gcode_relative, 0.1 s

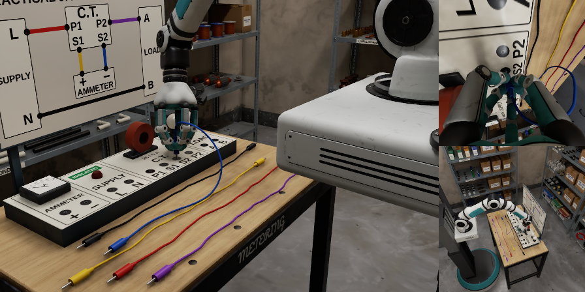R 599 -25 877, -26 28 -93, -56 74 38, 8, tips 0 -20 142, 9 -3 146, 5 6 142, -5 6 142, -11 -2 146. Base. Camera -137 677 1267, 61 -71 -36, -76 -65 -1

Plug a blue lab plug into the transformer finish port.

G91 G1 X-0.2 Y-0.1 Z-0.6 A0.0 B0.0 C0.0 S7.9
